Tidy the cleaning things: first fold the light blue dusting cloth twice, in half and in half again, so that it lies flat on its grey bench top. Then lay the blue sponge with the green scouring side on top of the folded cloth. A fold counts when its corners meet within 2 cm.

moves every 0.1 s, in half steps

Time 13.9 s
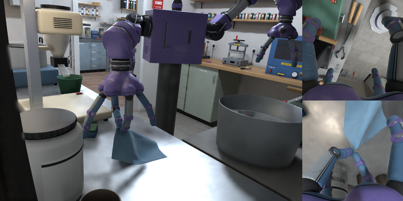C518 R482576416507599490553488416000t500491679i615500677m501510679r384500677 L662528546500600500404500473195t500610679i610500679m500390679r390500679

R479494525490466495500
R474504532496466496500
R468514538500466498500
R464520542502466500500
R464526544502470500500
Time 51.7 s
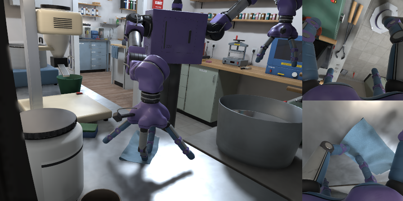C518 R504598417500600501521499598030t500476679i646500658m500525679r356500659 L662528546500600500404500473195t500610679i610500679m500390679r390500679

R504502472498488502500
hold
hold
hold
R496478508498498500500t500496501m500502500
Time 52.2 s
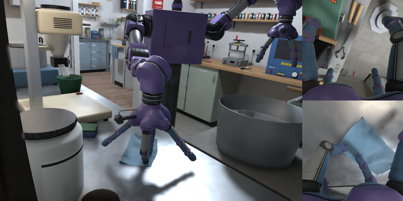C518 R504598415500600500518500598031t500474679i646500658m500525679r356500659 L662528546500600500404500473195t500610679i610500679m500390679r390500679

R493456520
R486454535500492500500t500499500
R481470547502488500500t500501499
R475494553502490500500t500502499
R477512551502492500500
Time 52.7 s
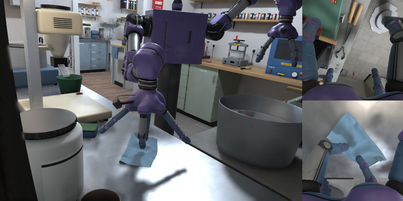C518 R500591426500600498510502599035t500473679i646500658m500527679r356500659 L662528546500600500404500473195t500610679i610500679m500390679r390500679

R486524533
R495528512
R498528502
R498526500
R500516500
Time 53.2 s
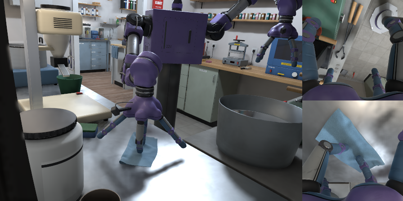C518 R498598429500600500509500600034t500473679i646500658m500527679r356500659 L662528546500600500404500473195t500610679i610500679m500390679r390500679

hold
hold
hold
R500502500
R500504500
R500506500
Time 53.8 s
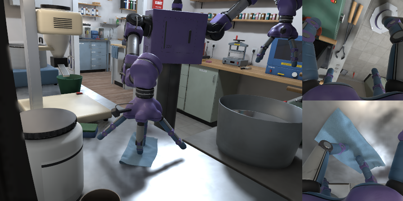C518 R498598429500600499509501600034t500473679i646500658m500527679r356500659 L662528546500600500404500473195t500610679i610500679m500390679r390500679

R500508500
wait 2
Rt500505500m500496500r498500498
hold
Rt500505500
Rt500504500m500496500
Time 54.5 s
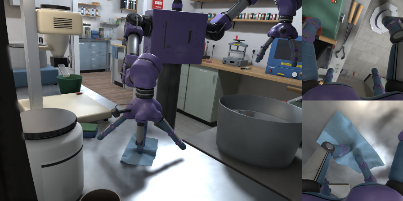C518 R498599429500600499509501600024t500479678i646500658m500522678r356500660 L662528546500600500404500473195t500610679i610500679m500390679r390500679

Rt500504501
R500508500t500504501m500497501
Rt500504500m500497501
R500508502t500505500m500496501
Rt500505500m500496500
